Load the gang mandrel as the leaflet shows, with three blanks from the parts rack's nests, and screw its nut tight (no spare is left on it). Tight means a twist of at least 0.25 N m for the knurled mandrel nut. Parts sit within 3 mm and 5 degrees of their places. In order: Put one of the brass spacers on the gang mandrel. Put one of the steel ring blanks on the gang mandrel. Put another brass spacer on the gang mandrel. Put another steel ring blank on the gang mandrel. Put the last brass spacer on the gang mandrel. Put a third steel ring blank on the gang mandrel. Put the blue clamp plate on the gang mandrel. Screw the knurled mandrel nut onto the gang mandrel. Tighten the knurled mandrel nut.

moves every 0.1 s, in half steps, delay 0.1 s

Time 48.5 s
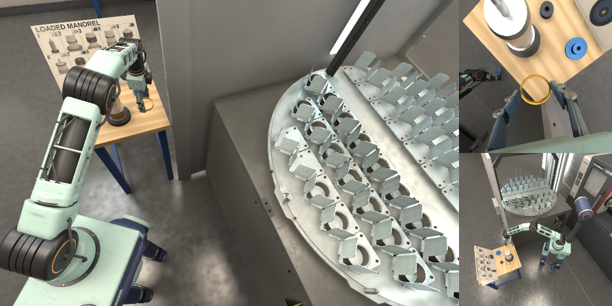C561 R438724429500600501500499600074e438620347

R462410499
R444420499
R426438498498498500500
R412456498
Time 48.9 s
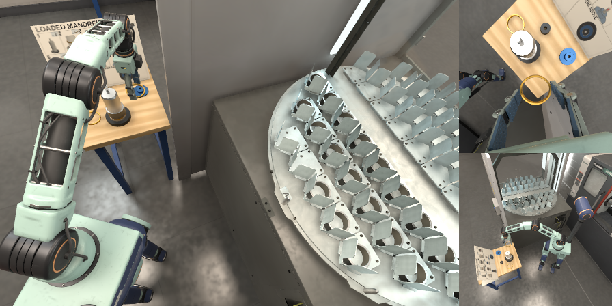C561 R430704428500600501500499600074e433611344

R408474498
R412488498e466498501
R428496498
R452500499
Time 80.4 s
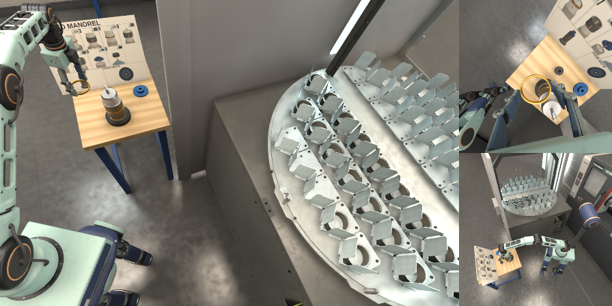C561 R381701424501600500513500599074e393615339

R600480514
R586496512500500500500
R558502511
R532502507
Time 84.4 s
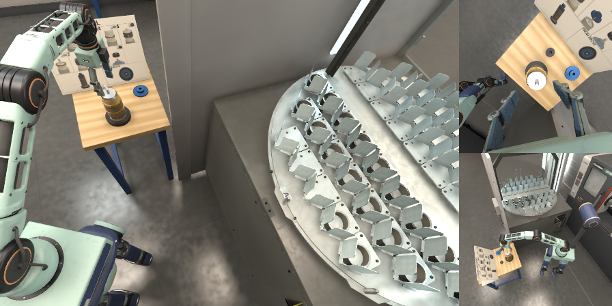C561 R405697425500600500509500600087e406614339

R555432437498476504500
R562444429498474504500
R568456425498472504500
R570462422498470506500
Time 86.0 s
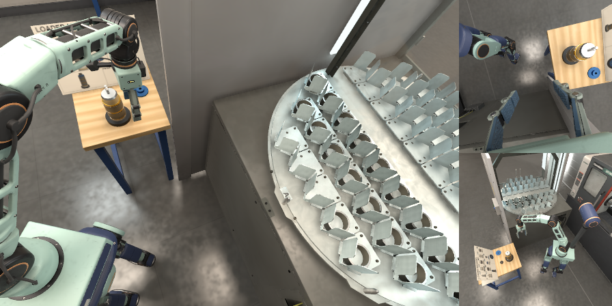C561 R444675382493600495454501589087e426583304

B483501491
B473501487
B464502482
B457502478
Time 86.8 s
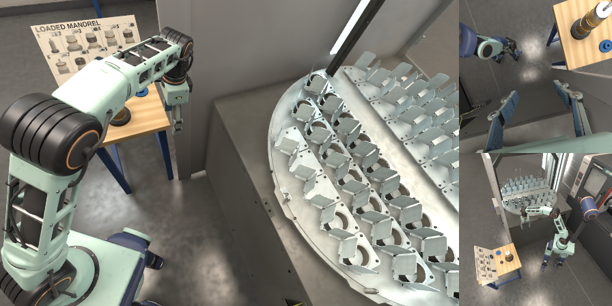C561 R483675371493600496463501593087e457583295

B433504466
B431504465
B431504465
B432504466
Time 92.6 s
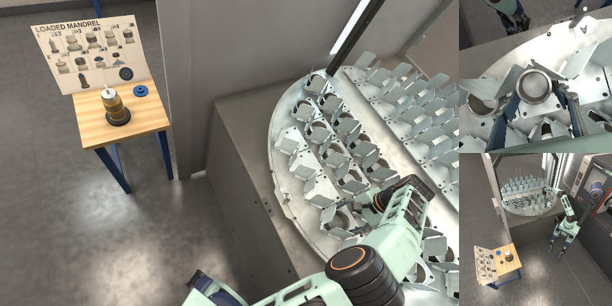C561 R630705301488599494459500591077e574611252

R502484499
R504464500
R503436501
R497416499e490478491
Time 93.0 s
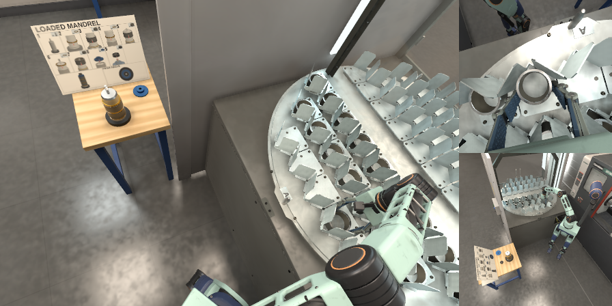C561 R631702300487599494459500591077e573610252

R493398499e485472489
R486394497e480468493
R460410507e467458494
R429438518e456448492
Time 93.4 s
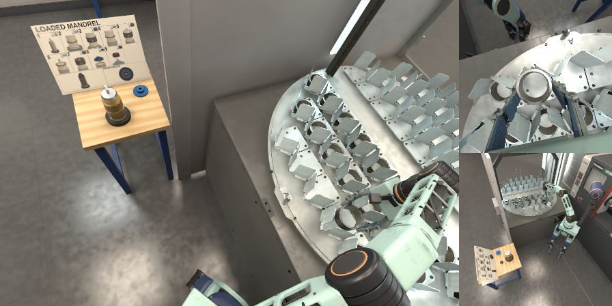C561 R630685300488599495459500591077e569604250

R407470527e448444493
R396488531
R396498531499500503500
R405498527
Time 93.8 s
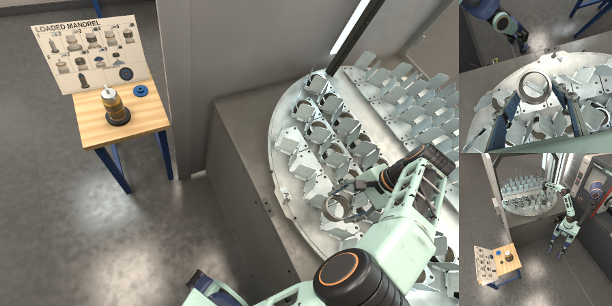C561 R611674305488599495459500591077e558591248

R428498520
R454498514
R477498507
hold
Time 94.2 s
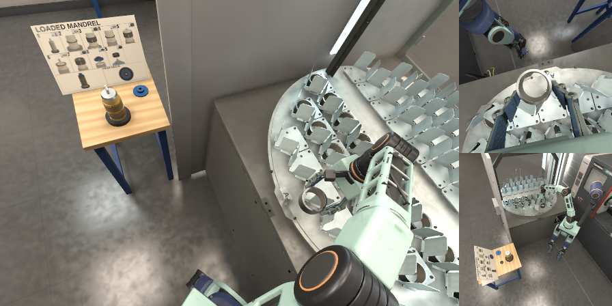C561 R595674310488599494459500591077e549586248

hold
hold
B501500499
B505501498
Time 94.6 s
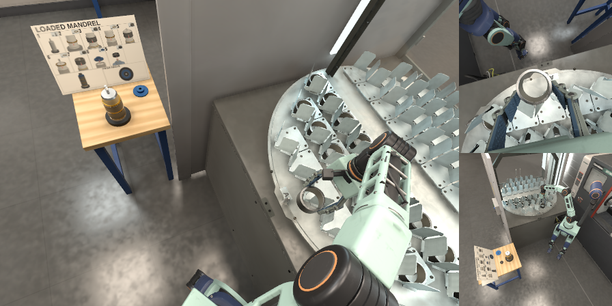C561 R594675310487599494459500591077e549585248

B510503497
B515504496
B520505495
B524506493
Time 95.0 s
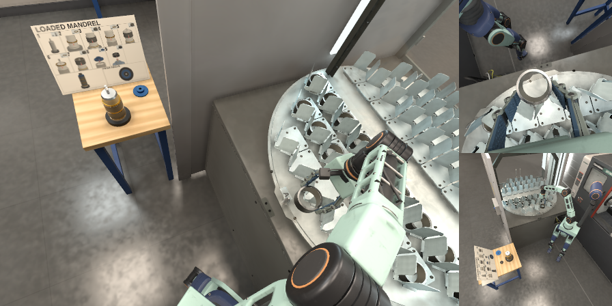C561 R591675311487599494460500592077e546585249

B529507492
B534508491
B539510489
B543511488
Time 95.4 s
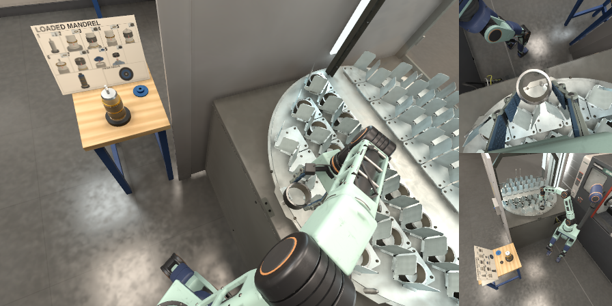C561 R582675313487599495462500593077e535585253

B547511487
B551512486
B554513484
B557514484
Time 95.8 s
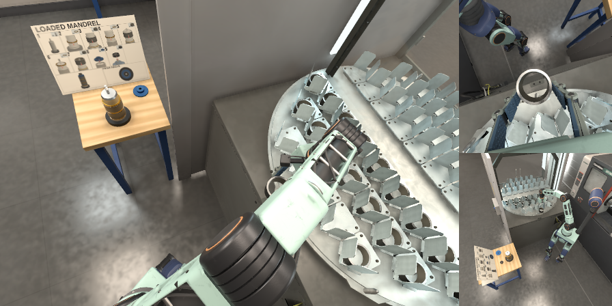C561 R566675318487599495466500594077e517585259

B560514483
B563515482
B565515482
B568516481
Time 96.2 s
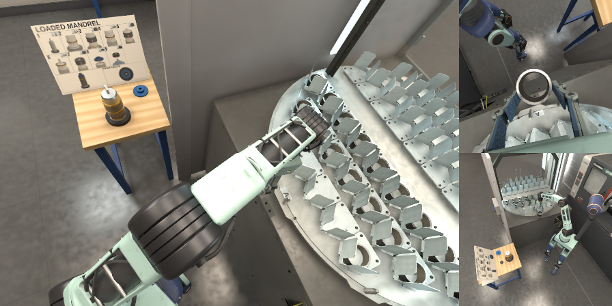C561 R546675324487599496471500596077e494585268

B569516480
B570517480
B571517480
B572517480
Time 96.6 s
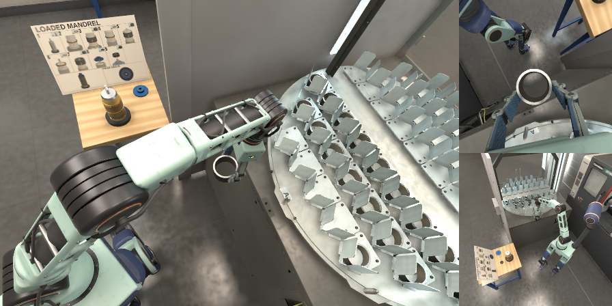C561 R524675333486599497476500597077e469585280

B573517480
B574517479
B573517479
B571517480
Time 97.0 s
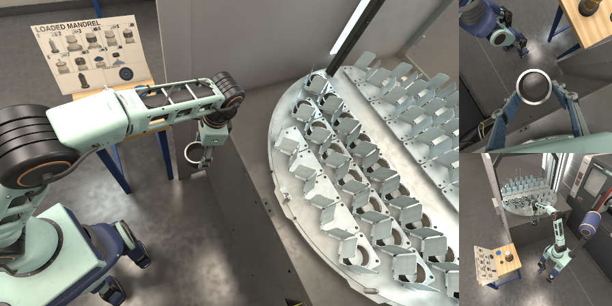C561 R501675344486599498482500598077e443585294

B570517481
B569516481
B567516481
B565515481
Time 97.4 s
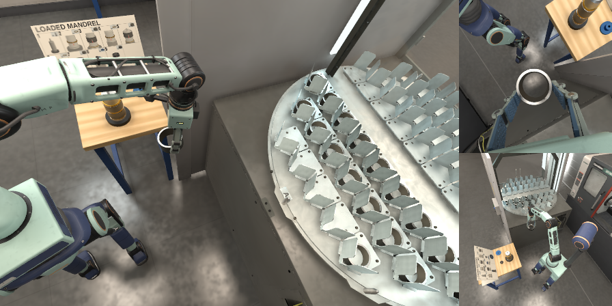C561 R479674355486599498488500599077e418585310

B563515482
B560514483
B557514484
B553513485
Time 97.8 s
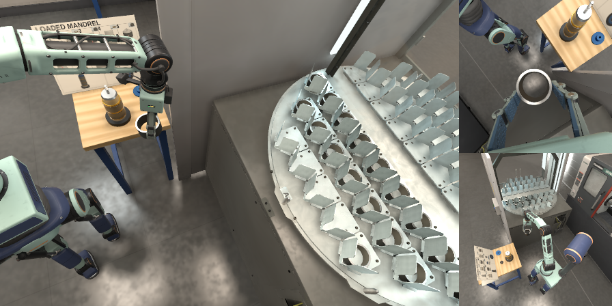C561 R461675367486599499494500600077e397585325

B550512486
B546511487
B542510488
B538510489
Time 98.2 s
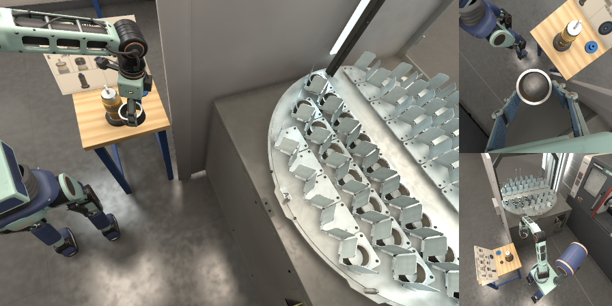C561 R446674377486599500498500600077e381585337

B533508491
B529507492
B525506493
B520505495
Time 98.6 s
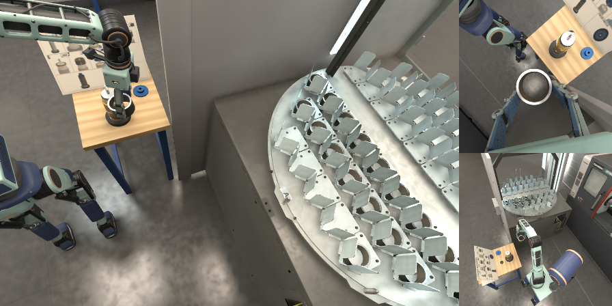C561 R437674383486599500501500600077e370585346

B514504496
B509502497
hold
hold
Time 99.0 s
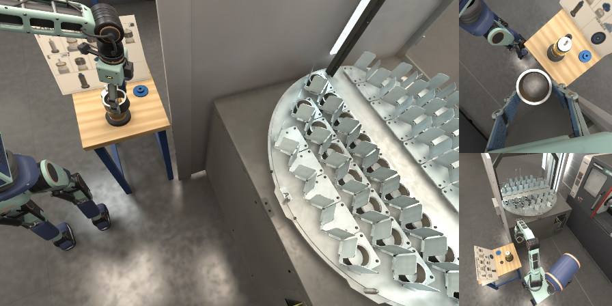C561 R432675387486599500502500600077e365585351

hold
hold
hold
R489498515500500503500
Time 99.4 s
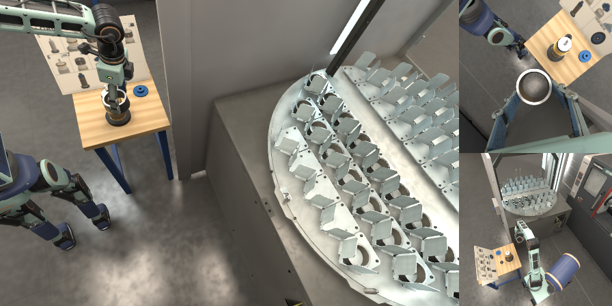C561 R432675387486599500502500600077e365585351

R479498532502502504500
R463500555502504504500
R451504571500504506500
R444512582500504508500
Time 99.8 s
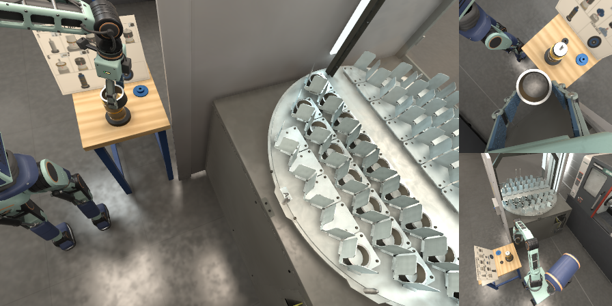C561 R428675394484599501504499600077e364585353

R444518584502504510500
R445530583503504508500e505510527
R447540579503504506500e508512524
R453550568502504504500
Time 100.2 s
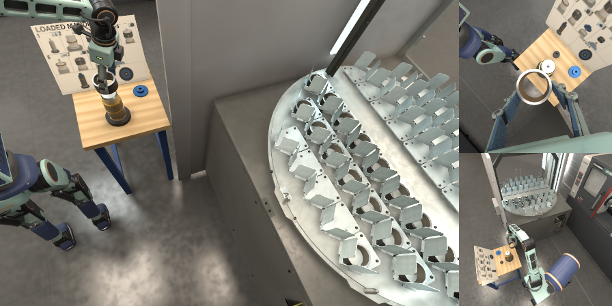C561 R416680412478598503507499600077e364586360

R461554554502502504500
R473544538
R487528520
R495514509
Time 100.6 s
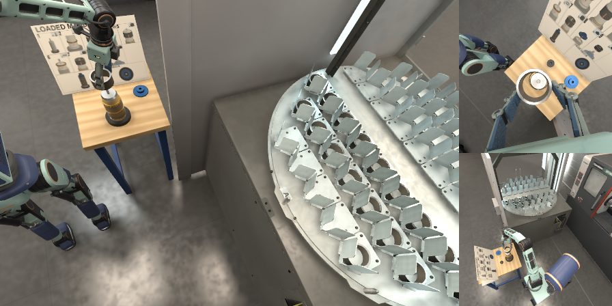C561 R408691425476597504509499600077e366590366

R499506501
hold
hold
hold
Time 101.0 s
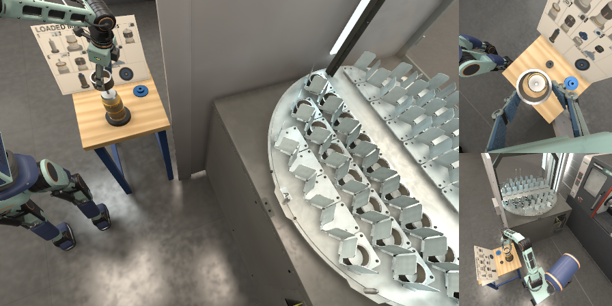C561 R407694426476597504509498600077e367590367

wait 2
R500514503
R502536504500500503500
R500556503
R500560503
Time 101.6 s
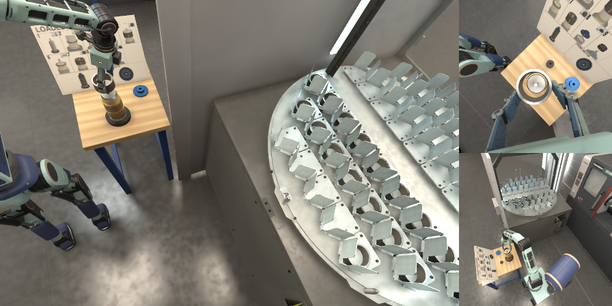C561 R407699426475597504509498600077e368592368

R499550501
R500534500e514514502
R500526497e513512498
R500524497
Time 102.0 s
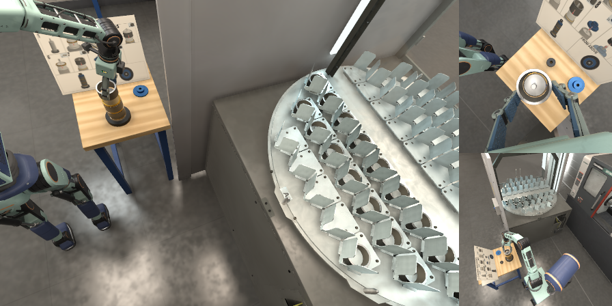C561 R407710427475597504509498600077e372597370

R500524500
R499524499
R499522499
R499520499
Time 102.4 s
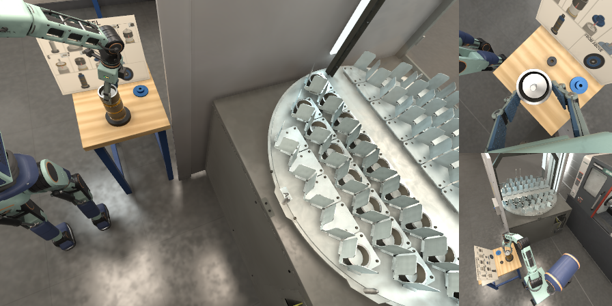C561 R407715427475597504509498600077e374599370

R499510499
R501502499
hold
hold
